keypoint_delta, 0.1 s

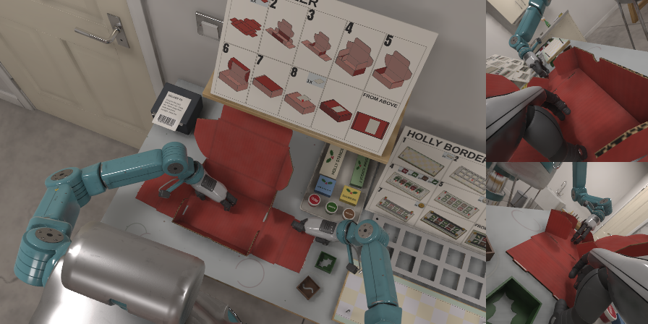R 185 1418 371, -20 97 9, -89 -22 41, 27, tips 16 17 107, 16 76 108, 6 43 74. L -78 1404 465, 1 100 0, -93 1 35, 59, tips 15 -10 124, 22 -85 125, 4 -84 125. Base. Camera 2281, 0 92 39, 100 0 0

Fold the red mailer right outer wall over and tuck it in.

R500501501496499501504501498t500500500i500500500m500500500 L497509500496500500505499498t503502501i500500500m500497500 B500500500
